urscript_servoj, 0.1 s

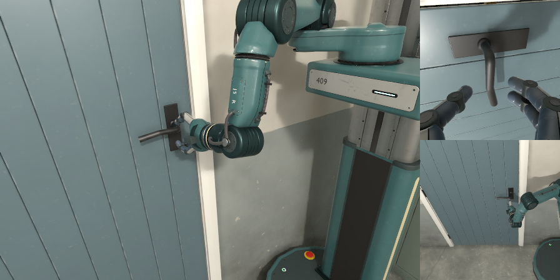R joints 56 -81 81 84 -75 82 -13, 488 -192 1033, 22 -95 -21, 0 21 -98, 40, tips 0 -27 122, 10 27 123, -10 27 123. Torso joints 869. Camera 685 402 1296, -39 -82 -43, -89 45 -6
servoj([0.9747, -1.4116, 1.4106, 1.4635, -1.3099, 1.4260, -0.2187])
rq_move(159)
set_thumb([0.000, -0.027, 0.122])
set_index([0.010, 0.027, 0.123])
set_middle([-0.010, 0.027, 0.123])
set_torso([0.869])

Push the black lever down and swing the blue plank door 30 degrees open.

servoj([1.0035, -1.3281, 1.4805, 1.4021, -1.4978, 1.4164, -0.2105])
rq_move(209)
set_thumb([0.000, -0.016, 0.122])
set_index([0.010, 0.016, 0.123])
set_middle([-0.010, 0.016, 0.123])
